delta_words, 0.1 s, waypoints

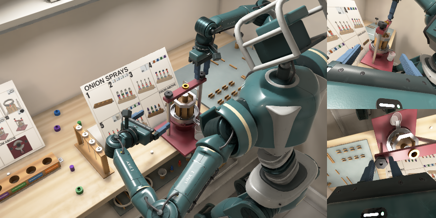R 129 807 1102, -2 100 2, -75 0 -66, 39. L -60 854 893, 57 21 79, 81 0 -58, 109. Base. Camera 1057, -2 67 74, 100 3 0

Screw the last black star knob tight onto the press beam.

R away 1 tipaway 1 ccw 40 tipright 1 L right 0 B500500500
